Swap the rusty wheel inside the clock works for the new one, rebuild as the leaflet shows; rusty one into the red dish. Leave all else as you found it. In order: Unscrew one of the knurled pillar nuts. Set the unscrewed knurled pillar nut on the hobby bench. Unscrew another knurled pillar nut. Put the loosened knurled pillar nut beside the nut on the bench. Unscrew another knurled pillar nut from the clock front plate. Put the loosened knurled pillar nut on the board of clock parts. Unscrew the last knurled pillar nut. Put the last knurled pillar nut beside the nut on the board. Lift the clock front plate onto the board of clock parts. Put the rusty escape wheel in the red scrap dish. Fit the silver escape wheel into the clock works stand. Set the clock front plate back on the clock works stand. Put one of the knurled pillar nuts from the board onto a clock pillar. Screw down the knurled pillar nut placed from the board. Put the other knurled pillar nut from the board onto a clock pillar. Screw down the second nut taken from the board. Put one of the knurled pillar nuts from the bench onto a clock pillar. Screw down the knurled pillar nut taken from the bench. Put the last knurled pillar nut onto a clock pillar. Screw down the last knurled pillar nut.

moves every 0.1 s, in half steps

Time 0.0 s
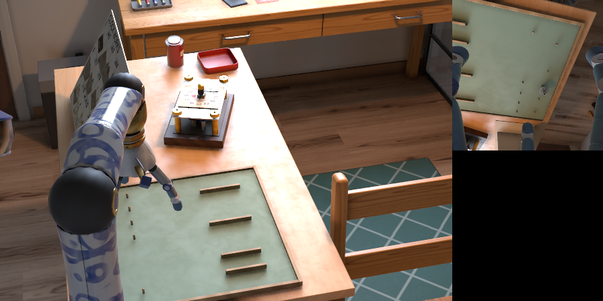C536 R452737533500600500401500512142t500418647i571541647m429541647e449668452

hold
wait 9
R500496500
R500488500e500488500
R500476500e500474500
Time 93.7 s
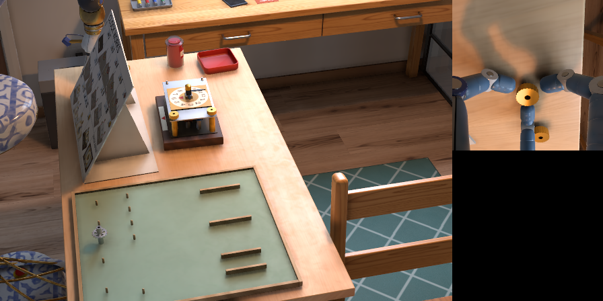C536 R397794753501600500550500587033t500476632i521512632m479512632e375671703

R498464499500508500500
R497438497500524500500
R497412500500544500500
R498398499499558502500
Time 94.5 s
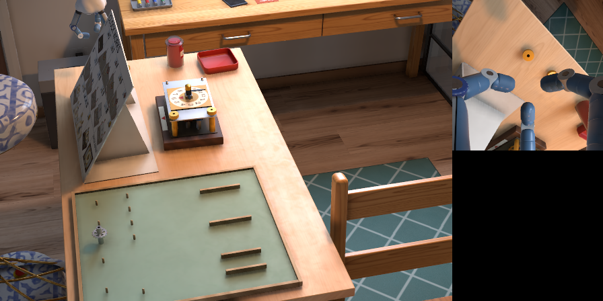C536 R397758753501600500593499538034t500475633i522512633m478513632e363650693

R544414495499562502500
R569434490500562500500
R588454483500562500500
R599472476499562502500
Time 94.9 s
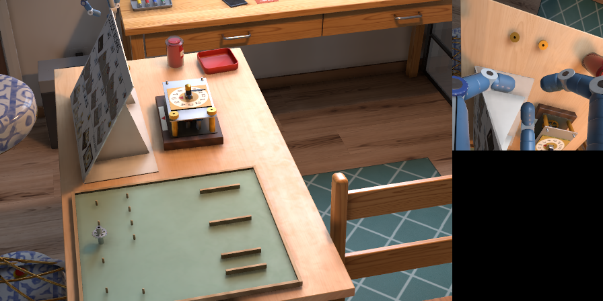C536 R410743750500600500600500492034t500475633i522512633m478513632e365648691

R603484472500562500500
R602492466500562500500
R602496460500562500500
R601502455500562497500
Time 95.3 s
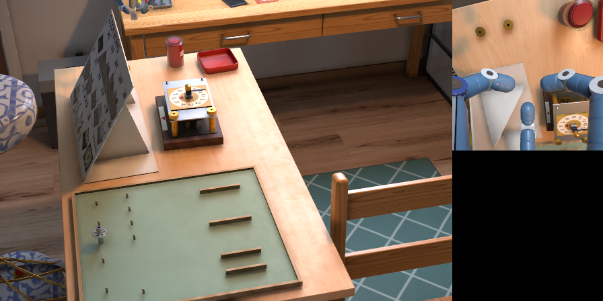C536 R432740743499600500585501447034t500475633i522512633m478513632e374655692

R595508450500560497500
R590512443501560498500
R588514436500562500500
R584514432500562500500
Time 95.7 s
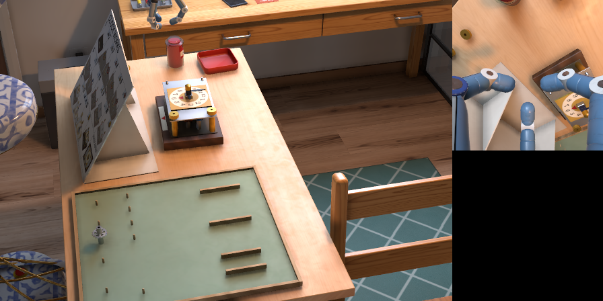C536 R452742731499600500552500415034t500475633i522512633m478513632e385664690

R578518427500562497500
R569522419500560497500
R564522415501560498500
R559524411500562500500
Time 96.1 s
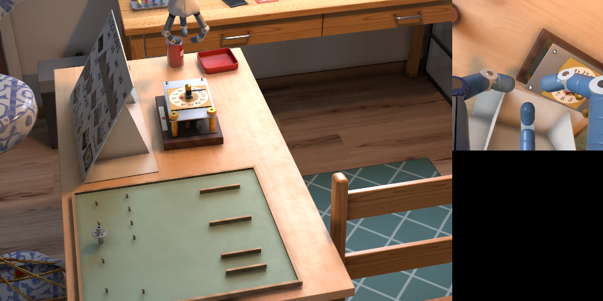C536 R468747714500600500508500400034t500475633i522512633m478513632e394670684

R552528411500562500500
R546530408498560499500
R539528405500560497500
R532528404501562498500
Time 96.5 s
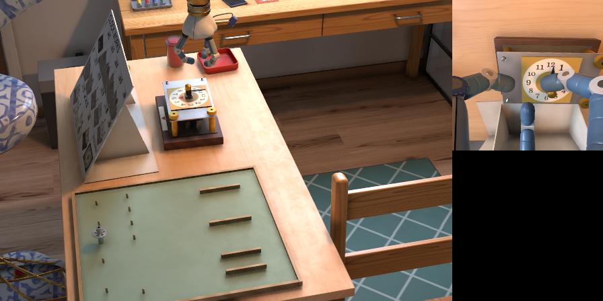C536 R479753694500600500462500408034t500475633i522512633m478513632e401675677

R527528403500562500500
R523532402500562500500
R518532405498560499500
R512532418498562499500
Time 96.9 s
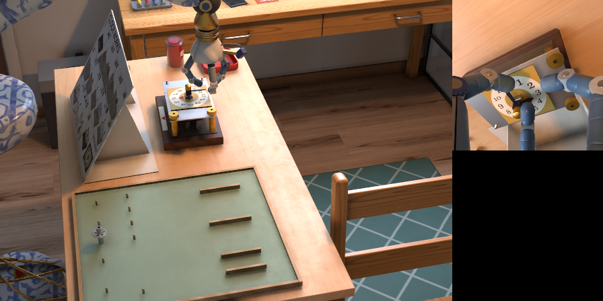C536 R484760673500600501424500435034t500475633i522512633m478513632e405677669

R509530442500562500500
R506524465500548500500
R502512486498522499500
R500502497
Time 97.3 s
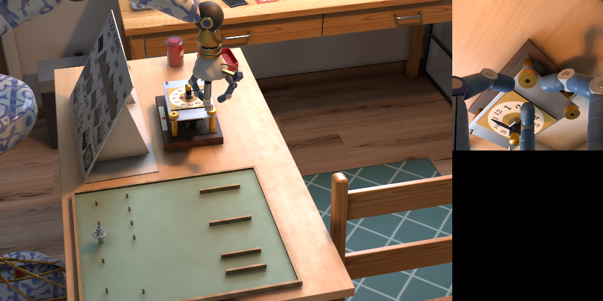C536 R485765665500600500407500464034t500475633i522512633m478513632e407679667

hold
hold
R500514500
R501530498
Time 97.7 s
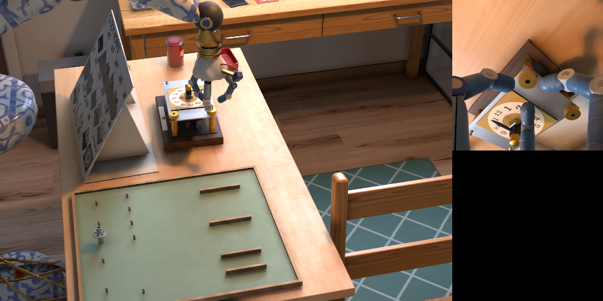C536 R485766665500600500407500464034t500475633i522512633m478513632e407680667

R501534498
R500530500
R499516502
R500504500
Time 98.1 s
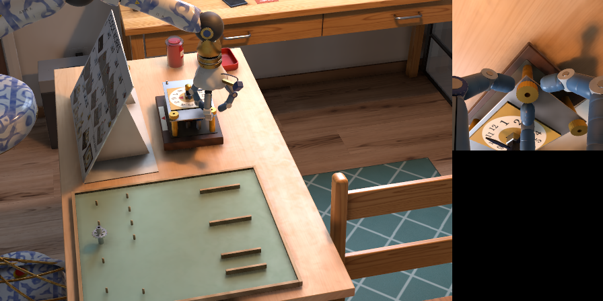C536 R486772665500600500407500463034t500475633i522512633m478513632e409683667

R500500500
hold
Rt500504500i497499500m502499500
R500502500t500506500i495498500m504498500
R500504500
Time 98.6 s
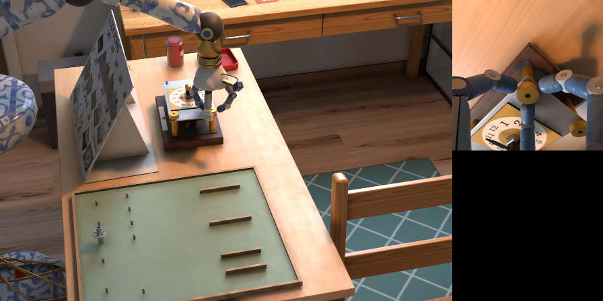C536 R486772665500600500407500463028t500480633i519511633m481511632e409683667

Rt500504500i496497500m504497500
Rt500503500i496497500m504497500
Rt500503500i496497500m504497500
R500500500502492501500t500499500i499500500m501500500
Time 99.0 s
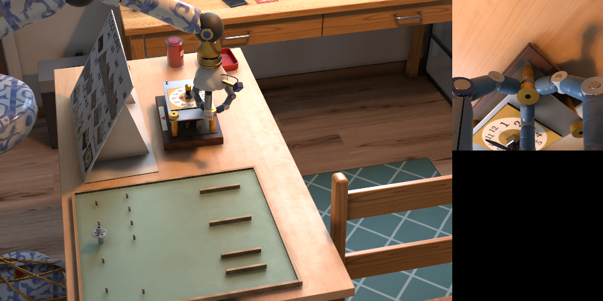C536 R486773665500600500407500463021t500482633i516509634m483510633e409683667

R500500497500450503500t500502498i495497497m505498497
R500500497500406500500t500505495i491495493m509495493
R501500498500384500500t500506496
R502500501500382500500t500506496i492494494m510495494
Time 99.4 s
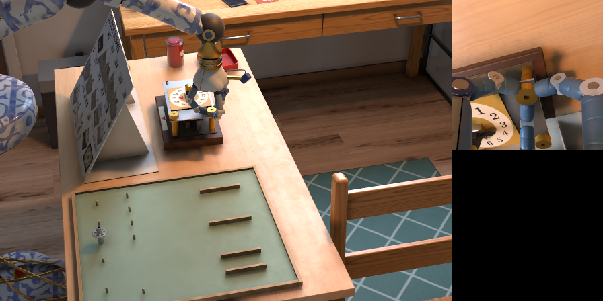C536 R486773664499600500452499412019t500482632i513509631m484509632e409683664

R502498501500380500500t500507496i492493494m510495494
R500498500501380498500t500507496m511494493
R500498500500380500500
R500498500500380500500
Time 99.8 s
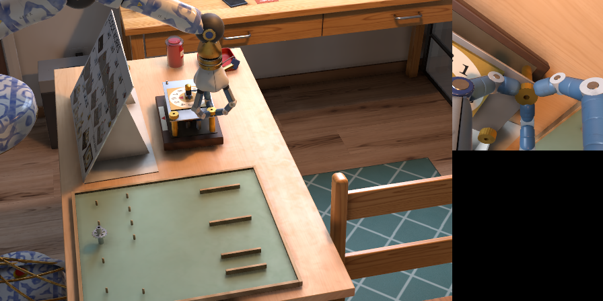C536 R486773664500600499539499408018t500482632i514509631m485509632e410681661

R501498498500380500500
R501498498502380501500
R500498500500382500500
R498498499500380500500
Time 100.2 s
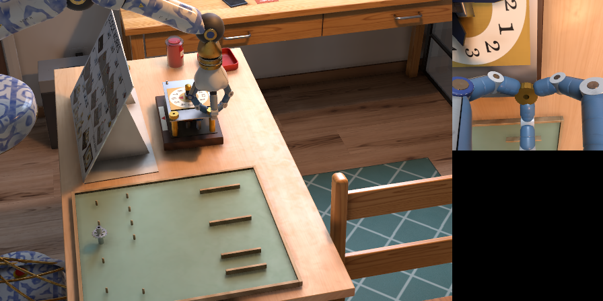C536 R486773664500600500596499473018t500482632i514508632m485508631e411680656

R500498497500382500500
R500498497500382500500
R500498497500380500500t500508495i492493494m508494494
R500498497500380500500
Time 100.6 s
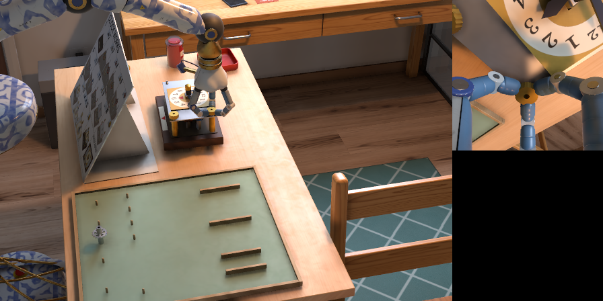C536 R486773665501600500581500559018t500482632i514508632m486509631e411680652

R500498497499380502500
R500498497499382502500
R501498496500382500500
R501498496502380501500
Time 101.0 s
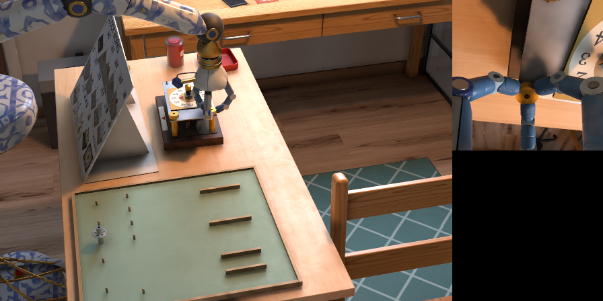C536 R486773665500600500505500600018t500482632i515508632m486509631e412681647

R501498496500380500500
R501498496500380500500
R501498496500382500500
R503498497500382500500
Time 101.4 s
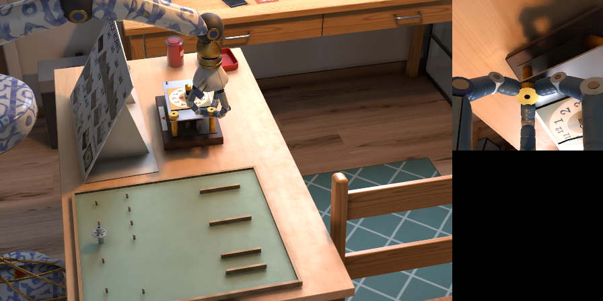C536 R486773665500600500425500566018t500483632i514509632m485509631e412682643

R503498497500380500500
R503498500500388500500t500507496i491492493m508492494
R503498500500432500500
R501498498500476500500
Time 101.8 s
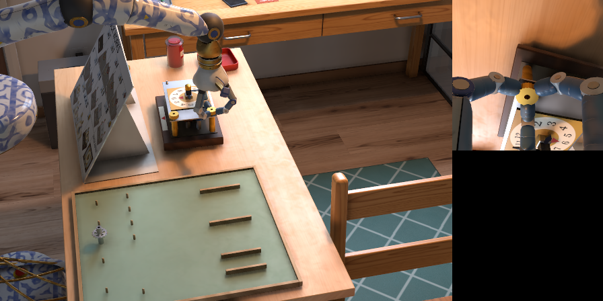C536 R485773665500600500400500507019t500483632i514509632m485509632e413683640

hold
hold
R500500500500500500500
hold
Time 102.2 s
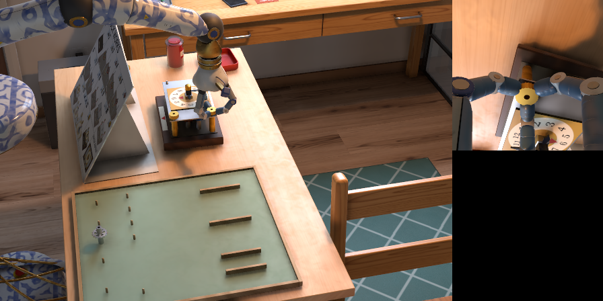C536 R485773665500600499400500506018t500483632i514509632m485509632e413683640

hold
hold
R500500500500500500500i492491494
hold
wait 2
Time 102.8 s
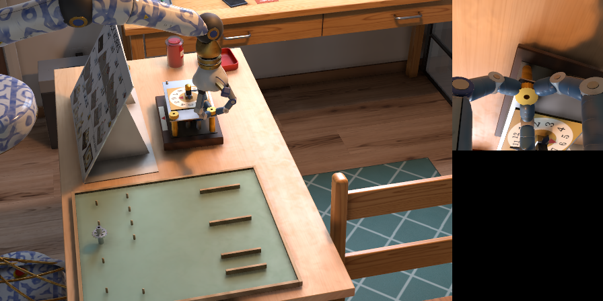C536 R485773665500600500400500505018t500482632i514508632m485508632e413683640

Ri492492494
R503500500500504500500t500503498i496496497m504497497
R503498500502516501500t500499500i499500500m501500500
R503498500502556501500i501500500m499500500
R503500500500598500500t500498500i501500500m498500500
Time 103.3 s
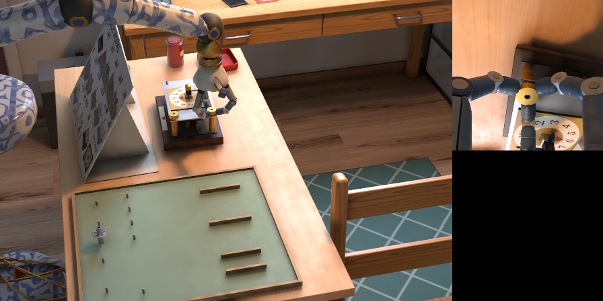C536 R486773665500600500403500523021t500481632i515509633m484511632e413683640

R502500501500618500500t500498500i502501499m498499499
R502502501500622500500t500496500i502501499m497500499
R500502500500620500500t500496500i505504499m496502500
R499500502500620500500
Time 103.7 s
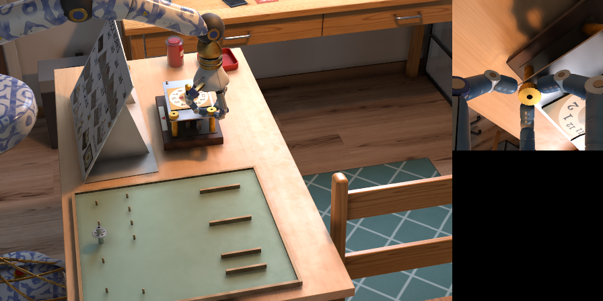C536 R486773664501600500456500590028t500478632i519510632m481511632e412681644

R497500500500620500500t500498500i503503500
R498498499500620500500i501501501
R500498500502618501500i500500501
R500500500502618501500
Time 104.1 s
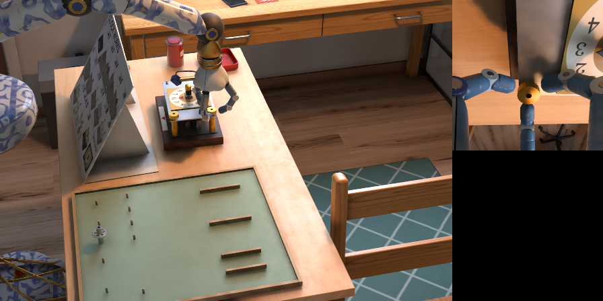C536 R486773664500600500543500590033t500476632i522513633m479512632e412680649

R500500500500620500500
R500498500500620500500
R500500500500620500500
R500500500500618500500
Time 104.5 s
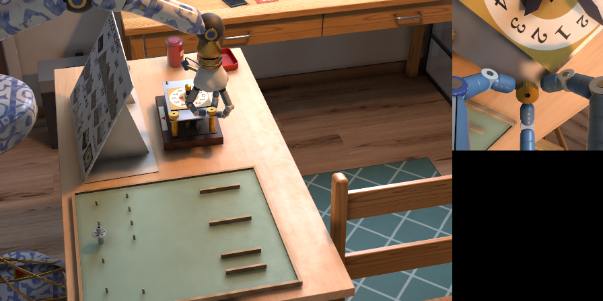C536 R486773664500600500598500522033t500476632i522513633m479512632e411680653

R500500500500618500500
R498500499500618500500
R498500499500618500500
R500498500500620500500
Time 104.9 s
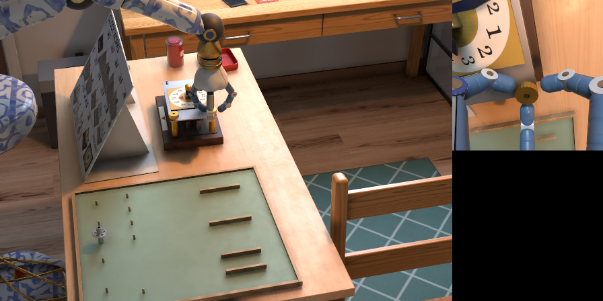C536 R486773664500600500585500447033t500476632i522513633m479512632e410680658

R500498500500618500500
R498500499500618500500
R498500499500620500500
R500498500500620500500
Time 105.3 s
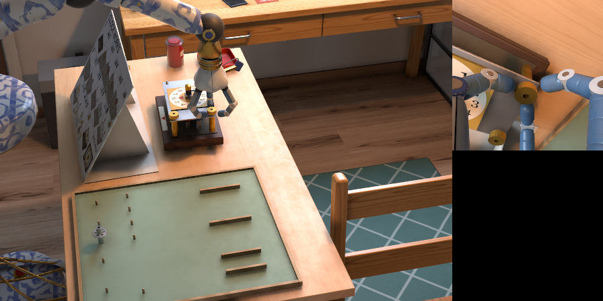C536 R485773664500600500501500400033t500476632i522513633m479512632e410681662

R499500502500620500500
R499502502500618500500
R500500500500620500500
R500498500500612500500
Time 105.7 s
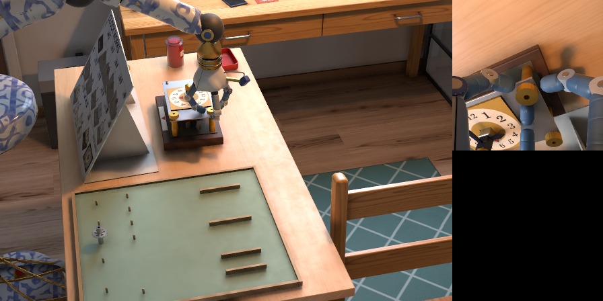C536 R485773665500600501422500437033t500476632i522513633m479512632e409683666

R500498500499568502500
R500500500499524502500
hold
hold
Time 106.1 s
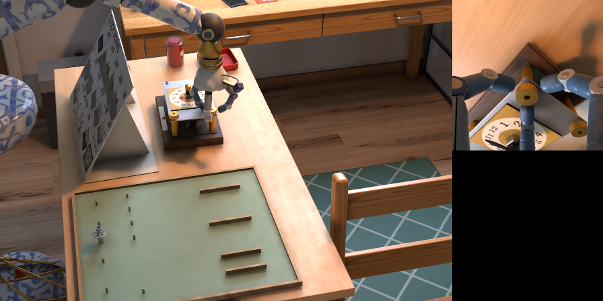C536 R485773664499600500407499464033t500476632i522513633m479512632e409684667

Rt500503501i498498500m502499501
Rt500505501i496497500m504498501
Ri496497500m504498500
Rt500504500i495498500m505498500
Rt500504500i495498500m505497500
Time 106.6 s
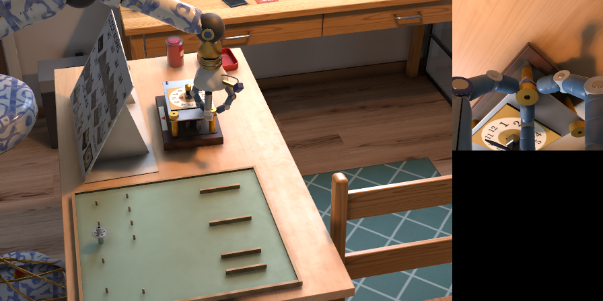C536 R485773665499600500407499463024t500481633i518510633m482510633e409684667

Rt500499500i495498500m501500500
R500500500500492500500i495497499m500500499
R500500500500452500500t500503497i496497497m505497496
R500500500501406498500t500506496i493496494m509495494
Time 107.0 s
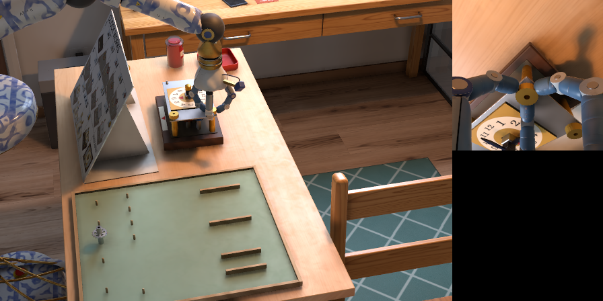C536 R485773664499600500413499450022t500480633i514509633m483510633e409683666

R502498501501384498500m509495495
R502498501500380500500t500506497i493495495m509495495
R502498501500380500500i493494495m509495495
R500496500500380500500t500507497i492493494m511494494
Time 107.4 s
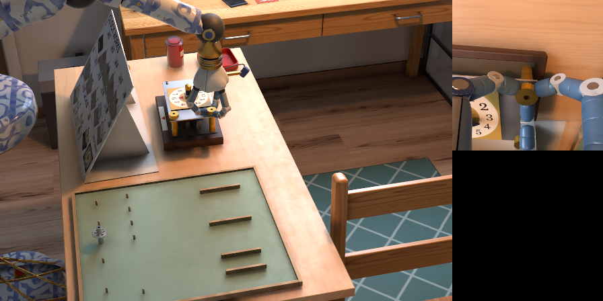C536 R486773664500600500484500401019t500482632i513509632m484509632e410682662

R500498500500380500500t500508496i491492493m512494493
R500498500500380500500
R500496500500382500500t500508495m511494493
R500496500500380500500
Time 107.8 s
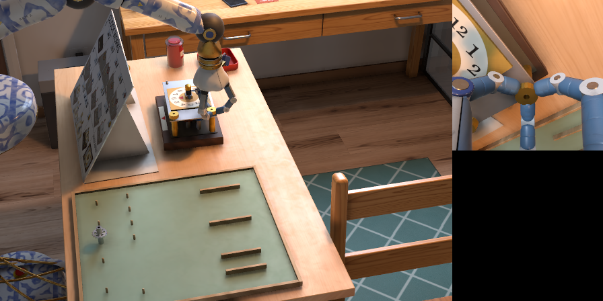C536 R486773664500600499567500426018t500482632i513509632m485509632e410680658

R498498499502380501500
R498498499502382501500
R498496499500382500500
R498496499500380500500
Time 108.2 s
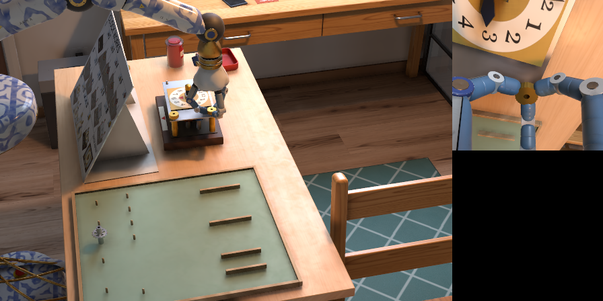C536 R486773664500600500600500506018t500482632i514509632m486509632e411680654

R498498499500380500500
R500498497500382500500
R500498497500382500500
R500498497500382500500
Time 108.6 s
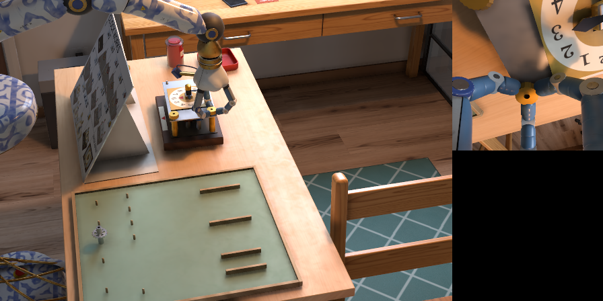C536 R486773665500600500557500582018t500482632i514509632m486509632e412680649

R500498497500380500500
R500498497500380500500
R500496497500382500500
R501496496500380500500
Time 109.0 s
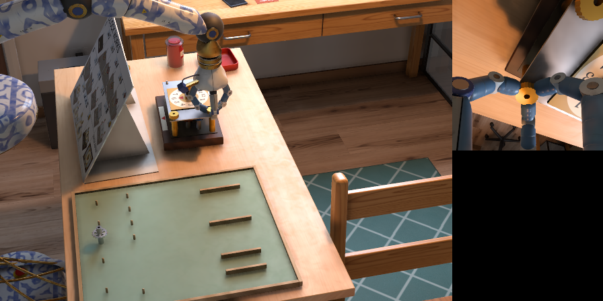C536 R486773665500600500471500596018t500482632i514509632m486509632e412681645

R503498497500382500500
R503498497500380500500
R503498497500380500500
R503498497500390500500
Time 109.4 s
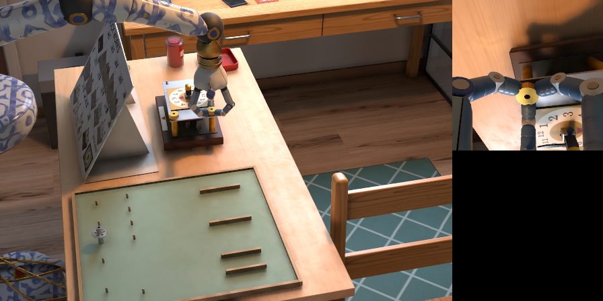C536 R485773665500600500407500537018t500483632i514509632m486510632e413682641

R504498498500432500500
R503498500500476500500
Rm510492492
hold
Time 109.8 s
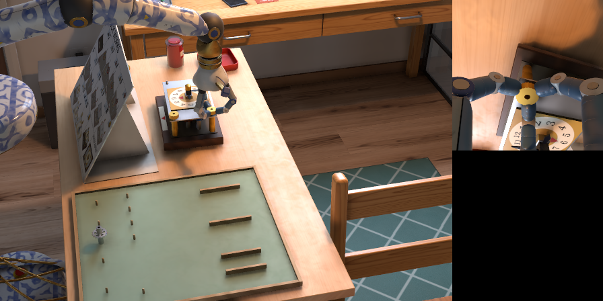C536 R485773665500600500400500507018t500483632i514509632m486510632e413683640

R500500500500500500500
hold
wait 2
R500500500500500500500
hold
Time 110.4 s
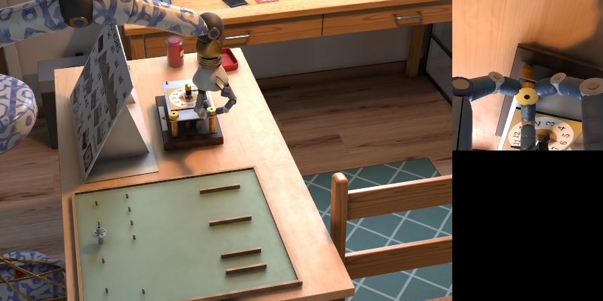C536 R485773665500600500400500506018t500483632i513509632m486509632e413683640

hold
hold
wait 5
R501498498500502500500t500504497i495495496m505496496
R503498500500514500500t500501500i499499500m501499500
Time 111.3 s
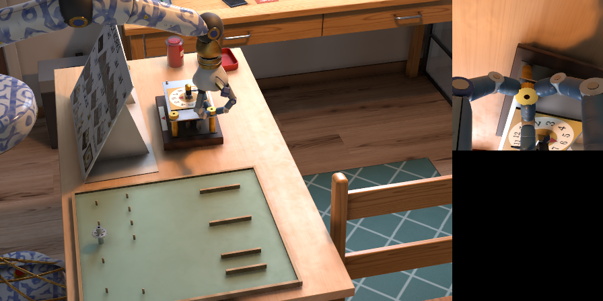C536 R485773665500600500400500507018t500482632i514509632m486509632e413683640

R501498498500554500500t500499500i501500500m499500500
R501498498500596500500t500498500i501501500m499500500
R500498500500616500500t500498499i501501499m499500499
R500498500500620500500t500497499i502501499m498500499
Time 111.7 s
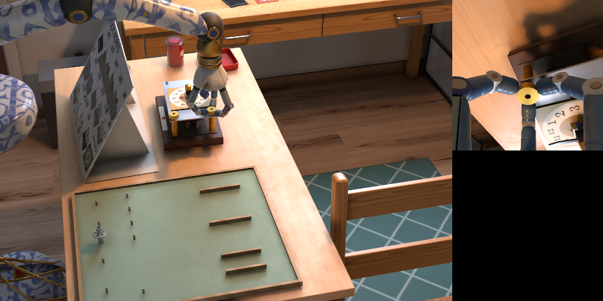C536 R486772665500600500429500571023t500480632i516510633m484511632e412682642

R500500500500620500500t500495500i506503499m495501499
R500500500500620500500t500496501i506503500m494502500
R500500500500620500500m496501501
R500500500500620500500i502500501
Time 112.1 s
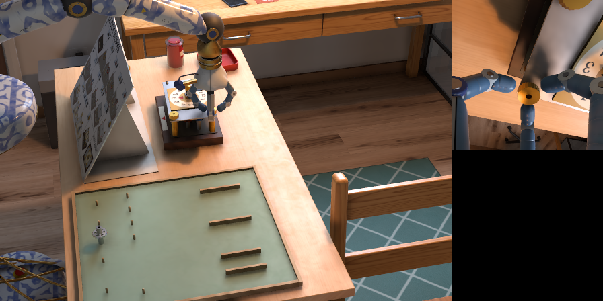C536 R486772664500600500512500599034t500476632i522513632m478512632e412680646

R499498502500618500500i500499500
R499500502500618500500m501500500
R500500500500618500500
R500500500500618500500
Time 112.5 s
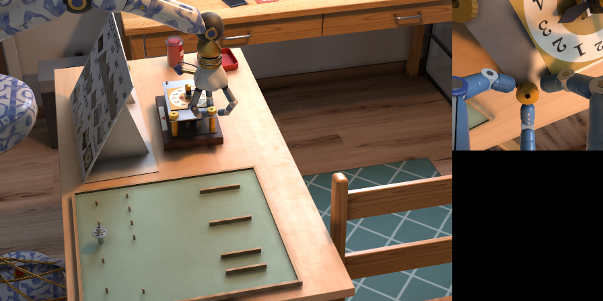C536 R486772664500600500585500553033t500476633i522512632m479512633e411680651

R500500497500618500500
R500500500500618500500
R500500500500618500500
R500500500500620500500
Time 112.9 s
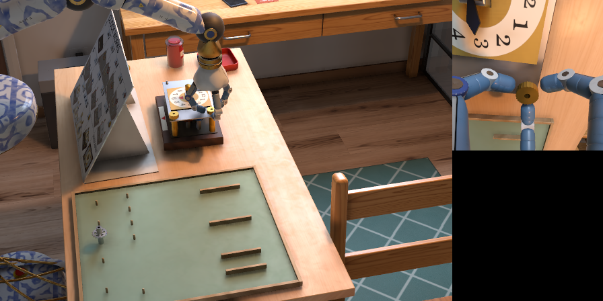C536 R486772664500600500595500467033t500476633i522512632m479512633e411680655

R500498500500618500500
R498498499500620500500
R498498499500618500500
R498500499500620500500
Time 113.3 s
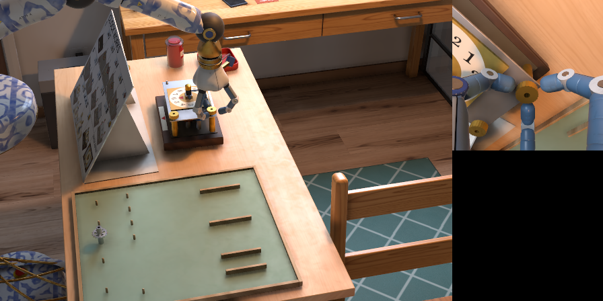C536 R485772664499600500534500406033t500476633i522512632m479512633e410680660

R499500502498620499500
R500500500498620499500
R500500500500618500500
R500500500500618500500
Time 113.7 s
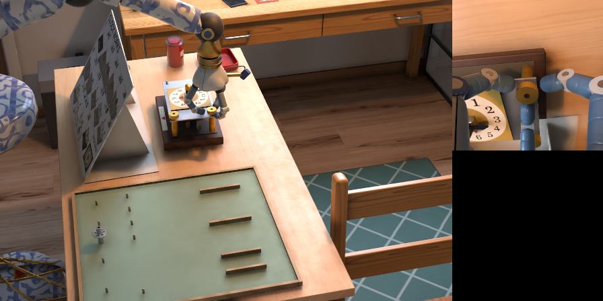C536 R485772664500600500448500415033t500476633i522512632m479512633e409682664

R500500500500618500500
R499498502500612500500
R500498500500570500500
hold
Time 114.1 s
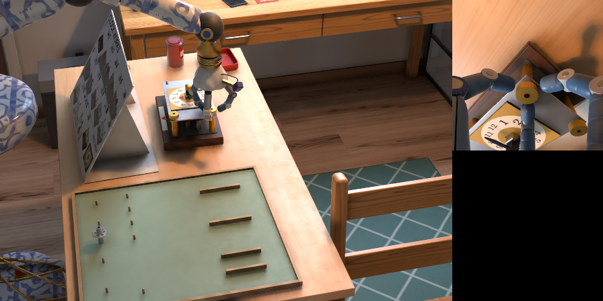C536 R485772665500600501407500464033t500476633i522512632m479512633e409683667

hold
hold
R500502500500500500500t500505500i496498500m504497500
hold
Ri496498500m504497500
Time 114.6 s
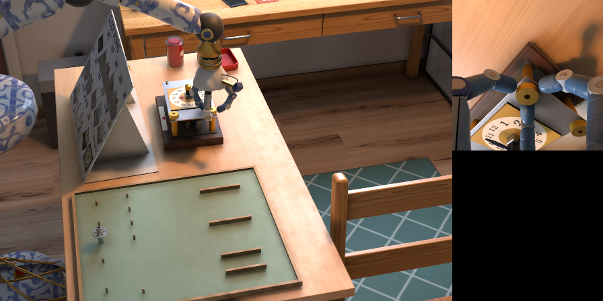C536 R485773665500600500407500464027t500479633i519511632m481511633e409683667

Rt500503500i496498500m504498500
Rt500503500i496498500m505498500
R498500499500492500500t500503500i496498500m500500499
R498500499500450500500t500499500i499500500m501499499
